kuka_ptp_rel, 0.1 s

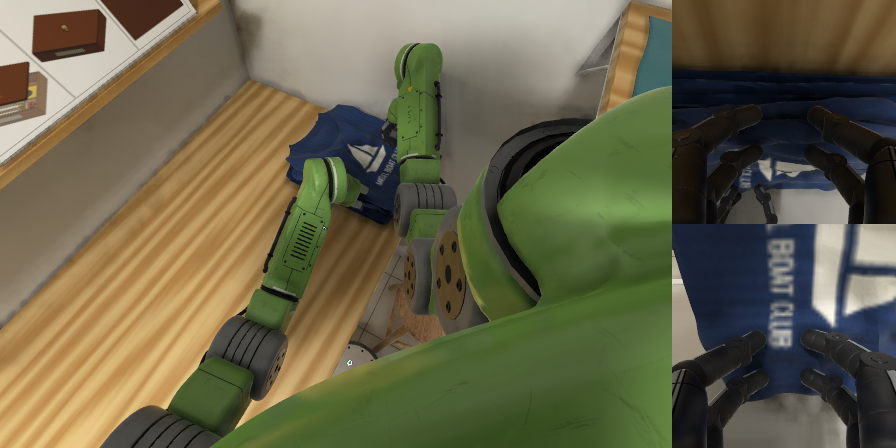R joints 33 18 29 61 132 127 69, 521 -502 888, 7 -11 -99, 85 53 0, 27, tips 18 -21 147, 18 21 147, -18 21 147, -18 -21 146. L joints -52 18 20 68 155 88 58, 461 -289 880, 31 -41 -86, 84 54 5, 36, tips 18 26 147, 18 -26 146, -18 -26 147, -18 26 146. Torso joints 736. Base. Camera 88 -36 1563, 40 -24 -89, -51 -86 0

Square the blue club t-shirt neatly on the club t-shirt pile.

R: PTP_REL {A1 0.11, A2 -0.03, A3 -0.83, A4 0.03, A5 0.83, A6 -1.34, A7 0.74}
R: GRIP(26.6)
L: PTP_REL {A1 0.00, A2 0.12, A3 -0.72, A4 -0.54, A5 0.55, A6 -1.45, A7 0.55}
L: GRIP(35.2)
